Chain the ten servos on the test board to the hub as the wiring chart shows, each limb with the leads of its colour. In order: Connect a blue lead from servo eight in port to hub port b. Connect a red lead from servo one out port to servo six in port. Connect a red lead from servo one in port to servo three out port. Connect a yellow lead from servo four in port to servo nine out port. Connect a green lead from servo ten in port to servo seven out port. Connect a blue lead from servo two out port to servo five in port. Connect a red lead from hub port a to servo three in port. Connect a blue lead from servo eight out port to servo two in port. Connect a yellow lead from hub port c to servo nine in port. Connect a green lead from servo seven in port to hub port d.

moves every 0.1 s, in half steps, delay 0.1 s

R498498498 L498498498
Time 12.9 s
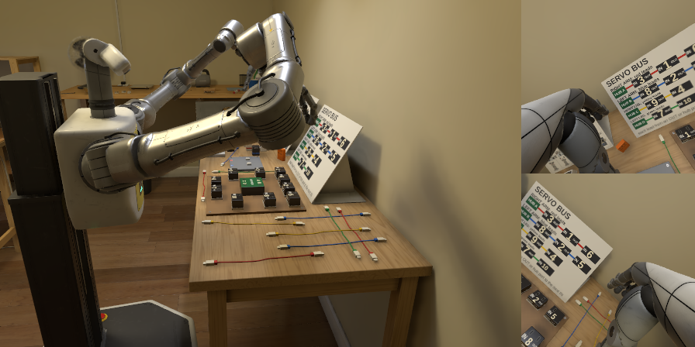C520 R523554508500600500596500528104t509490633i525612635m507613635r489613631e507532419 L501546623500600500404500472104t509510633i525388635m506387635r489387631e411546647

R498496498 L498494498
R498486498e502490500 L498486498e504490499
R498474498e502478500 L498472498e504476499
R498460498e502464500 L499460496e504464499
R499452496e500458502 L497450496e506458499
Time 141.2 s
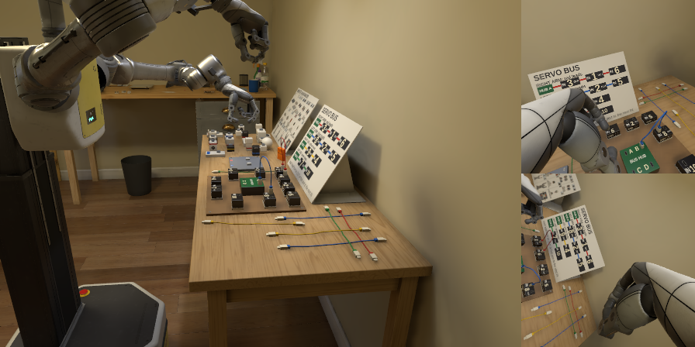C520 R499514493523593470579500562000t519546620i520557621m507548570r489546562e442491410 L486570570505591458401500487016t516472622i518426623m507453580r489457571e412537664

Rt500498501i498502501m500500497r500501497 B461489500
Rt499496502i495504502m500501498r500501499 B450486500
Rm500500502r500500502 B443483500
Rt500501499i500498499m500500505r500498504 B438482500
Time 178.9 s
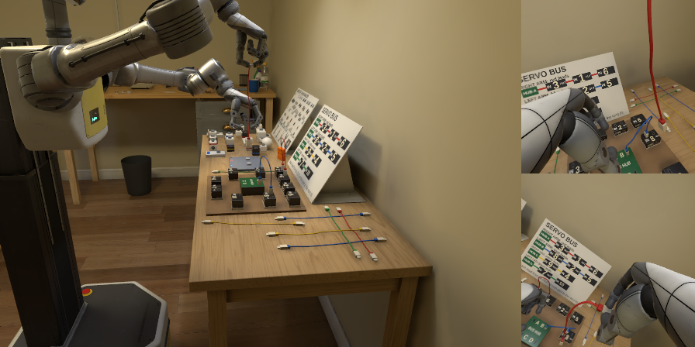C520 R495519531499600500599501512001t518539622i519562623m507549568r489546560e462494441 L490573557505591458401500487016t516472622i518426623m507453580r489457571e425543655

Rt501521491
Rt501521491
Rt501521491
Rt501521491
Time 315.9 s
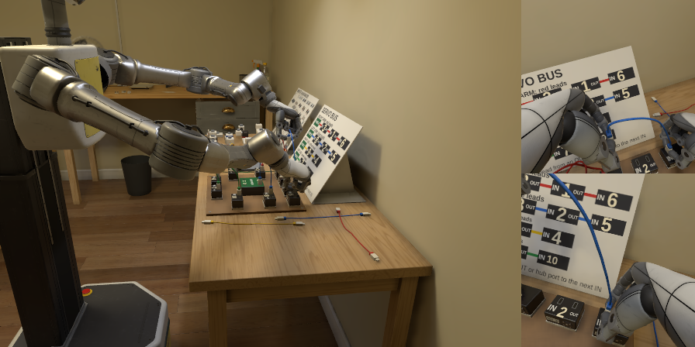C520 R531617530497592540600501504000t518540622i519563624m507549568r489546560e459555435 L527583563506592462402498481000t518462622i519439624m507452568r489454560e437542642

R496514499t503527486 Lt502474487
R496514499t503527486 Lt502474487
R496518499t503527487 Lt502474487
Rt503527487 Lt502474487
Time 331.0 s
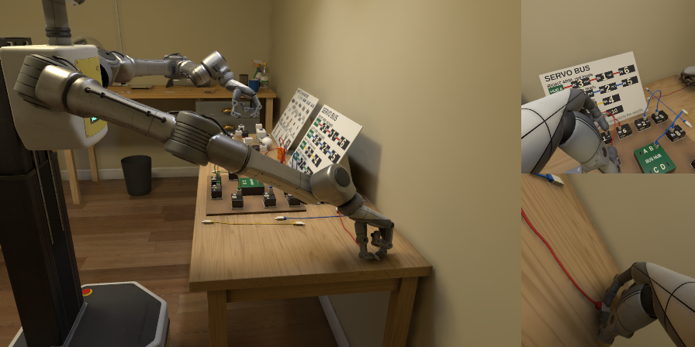C520 R577629450511593464596499528000t518540621i524563622m507548568r489546560e464552447 L489568582505591458401499488015t516472622i518427624m506453580r489456571e406530671

R493462505
R491442509
R488430515
R487418523
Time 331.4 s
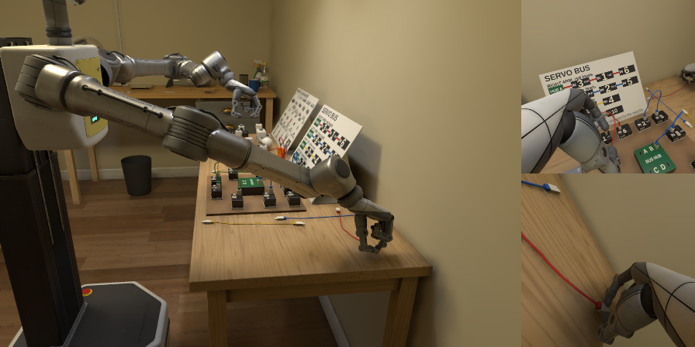C520 R576623451511593464596499528000t518540621i524562622m507549568r489547560e464547442 L489568582505591458401499488015t516472622i518427624m506453580r489456571e406530671

R486412532
R483410536500500502500e506440489
R482408542
R482408544
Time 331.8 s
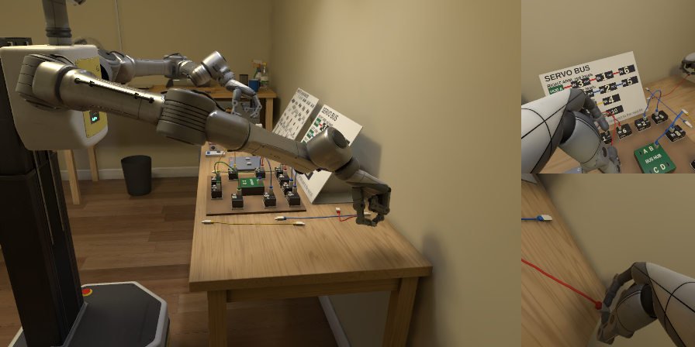C520 R573604458512592464596499528000t518540621i524562622m507549568r489547560e464532434 L489568582504591458401499488015t516472622i518427624m506453580r489456571e406530671

R482408546
R481412556t505518492i498483490
R479422570t505519492e509456523
R479434586t505519492e515464540
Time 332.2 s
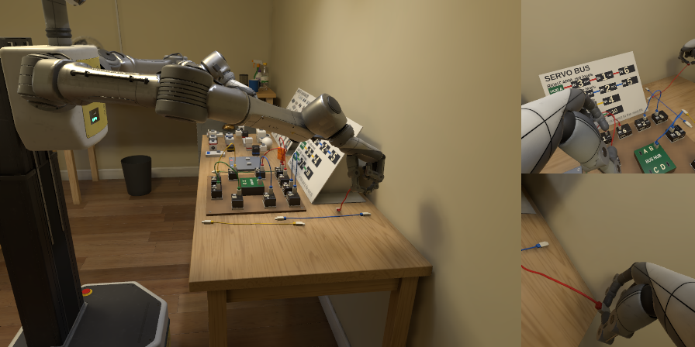C520 R570586468511593464596499528000t518540621i524563622m507549568r489547560e464522434 L489567582505591459401499488015t516472622i518427624m506453580r489456571e406530671

R479442598t506518492e517466553
R478452604t506518492
R480458604500502500500t506518492
R484462591t506518492
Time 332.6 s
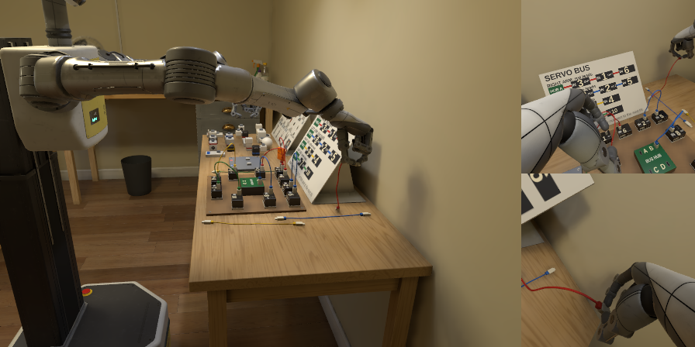C520 R567576485511593464596500528000t518540621i524563622m507549568r489547560e466517441 L489568582504591458401499488015t516472622i518427624m506453580r489456571e406531671

R486466573500502500500t507518492
R490460549500502502500t507518492i499482490
R490450529500502502500t507519492
R488434515500504500500t507519492i500482491
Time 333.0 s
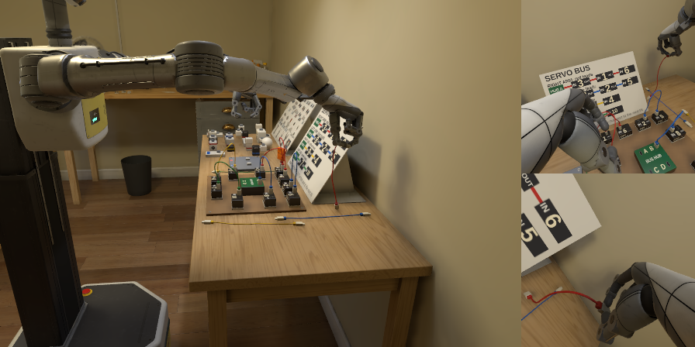C520 R564569501510593464596500527000t518540621i522563622m507549568r489547560e469514451 L489568582505591458401499488015t516472622i518427624m506453580r489456571e406530671

R483424510t507519491i502483491e496458512 L497498494
R477416509500504500500t507519491e495454509 L497498492
R470410510t507518492i498481489e493452507 L498500488
R464412513500504502500t508518491i493481487e491454509 L500502486
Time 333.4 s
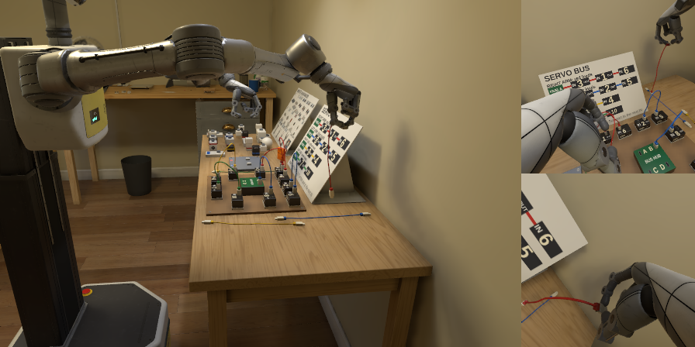C520 R561554504510593463597500525000t518541621i531561622m507549568r489547560e468506452 L489567581505591458401499488015t516472622i518427624m506453580r489456571e407530670

R457408519t508518491e489450509 L500502482
R449410522500504500500t509519491i501483490e489452509 L499502478
R440408524500504500500t509520490i502485492e487450508 L499502474
R434412528500504502500t509520490e485450510 L497504473
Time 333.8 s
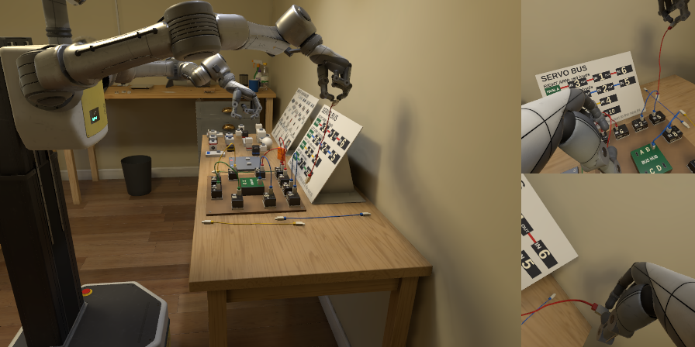C520 R553537508509593463597500523000t518540622i519562622m507549568r489547560e465495452 L489568578505591458401499488015t516472622i518427624m506453580r489456571e410532669

R427414533500504502500t509519490 L499504474
R421424536500504502500t509518491i504483490 L499504474
R412438539500504502500t508517492 L499502474
R408458538500504502500t508516493 L499502474
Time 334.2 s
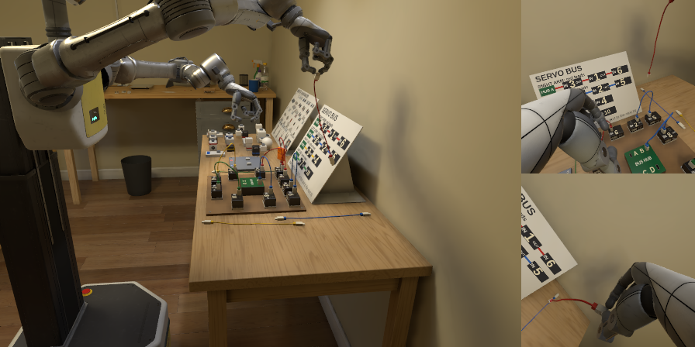C520 R537518516508593463598499520000t518542620i518564624m507549568r489547560e461483453 L489570572504591458401499488015t516472622i518427624m506453580r489456571e415535665

R408476540500504502500t508516493i504481488e488470515 L499504474
R410490539500504502500t508516493 L499504474
R414496537500504502500t508516494 L499504474500498498500
R421498536500504502500t508515494 L499502474e520508483
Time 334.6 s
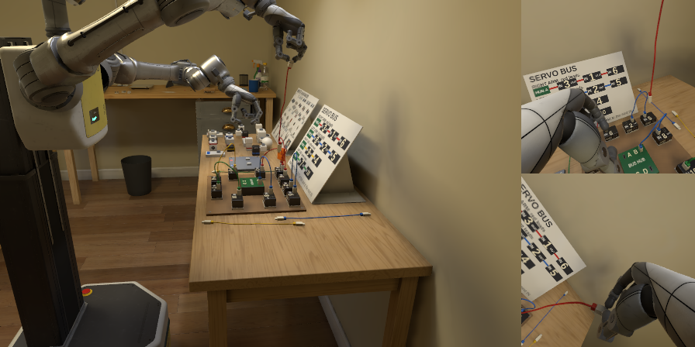C520 R521514523507593463598499518000t518542620i520564624m507549568r489547560e459478454 L489571568504591458401499488015t516472622i518427624m506453580r489456571e418536663

R427500533500504502500t508515493i503480487 L500504472e520508483
R434500528t508515493 L499502474e520504483
R442500525502504502500t508515493e493482521 L497504473
R451500522t508515494i504481488e485470520 L499502476
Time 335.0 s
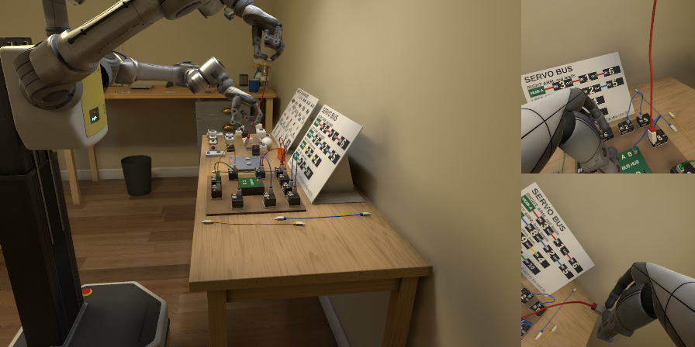C520 R506514530507593463599499516000t518542621i519564624m507549568r489547560e458475457 L490572563505591458401500487015t516472622i518427624m506453580r489456571e422538659

R455498518500502502500t508515494e483468520 L499502476
R462498513t508515494e490482517 L499502480
R470498510t508513494i504483489 L498500484
R479498507t506508497i502488493m500500499r500500499 L500500488
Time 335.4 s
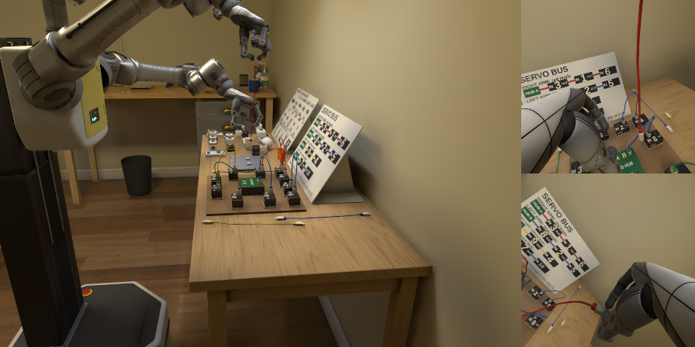C520 R497514534505593463599500514000t518542621i519564624m507549568r489547560e454469460 L490572558505591458401500487015t516472622i518427624m506453580r489456571e425539656

R485498504t504504498i497491494 L499500492
R492498501500502500500t505505498i494491494
Rt505507497i499491495
Rt506510497m500500501
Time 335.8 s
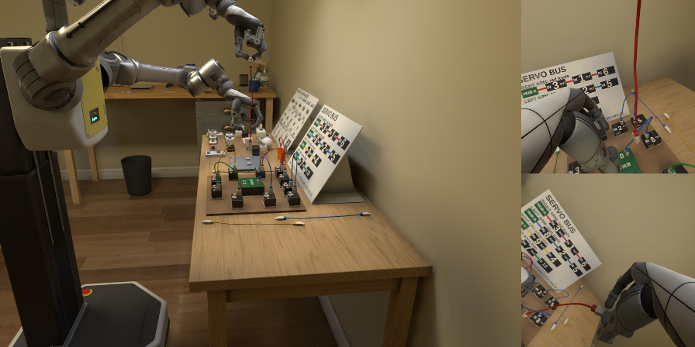C520 R494514535505593463599500514000t518540622i520563622m507549567r489547560e454468461 L490573557505591458401500487015t516472622i518427624m506453580r489456571e426540655

Rt505509497i501493497
Rt505509497r500500501
Rt505508497i501492497
Rt505508497
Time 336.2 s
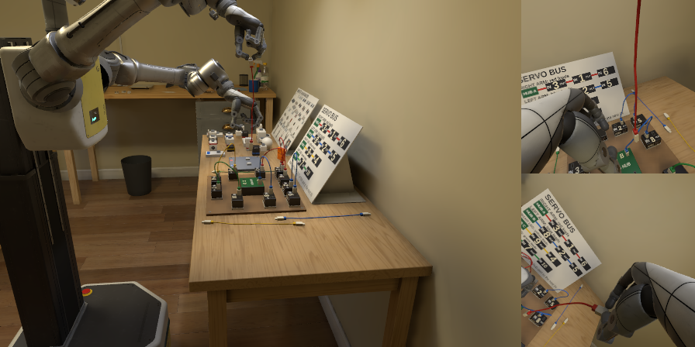C520 R494514536505593463599500513000t518540622i519563623m507549568r489547560e454468461 L490573557505591458401500487015t516472622i518427624m506453580r489456571e426540655

R498500498t505509497i501491496 L499498496
R501502496t505509497
Rt505509497 L499498496
Rt505509497
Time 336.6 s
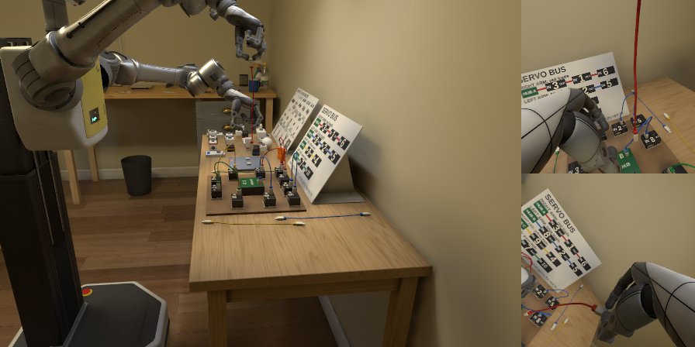C520 R494514535505593463599500513000t518541622i519563623m507549568r489547560e454468461 L490573556506591458401500487015t516472622i518427624m506453580r489456571e426540655

Rt505509497
Rt505509497
Rt505509497
Rt505509497
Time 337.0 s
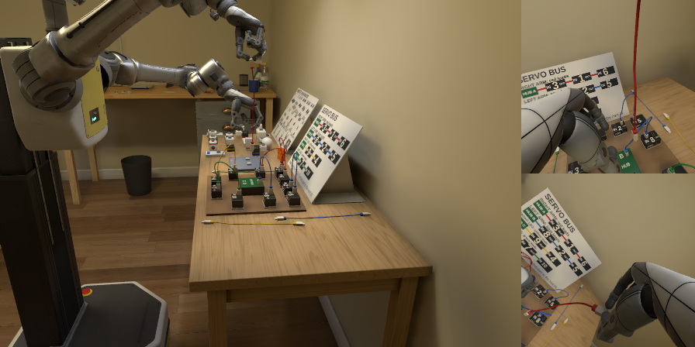C520 R495514535505593463599500513000t518541623i519563623m507549568r489547560e454468461 L490573556506591458401500487015t516472622i518427624m506453580r489456571e426540655

Rt505509496
Rt505509496
Rt505509496
Rt505508496
